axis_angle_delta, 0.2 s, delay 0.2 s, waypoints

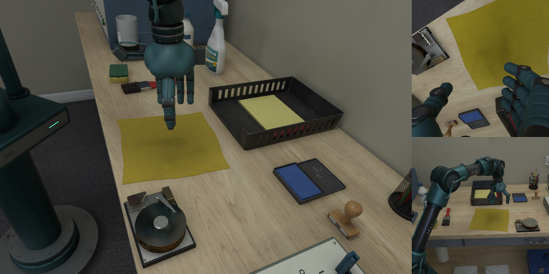R 676 22 159, 9 0 -100, -35 94 -3, 81, tips 0 -55 144, 35 43 146, 12 43 147, -12 43 147, -35 43 147. Camera 897 -433 483, -23 75 -62, 93 36 9

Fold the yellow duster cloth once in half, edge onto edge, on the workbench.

position: 7.6 2.1 -5.2; rotation: -0.05 -0.28 0.96 11.6; gripper: 4.8; thumb: 0.0 1.5 0.0; index: 0.0 -1.9 0.0; middle: 0.0 -1.9 0.0; ring: 0.0 -1.9 0.0; little: 0.0 -1.9 0.0
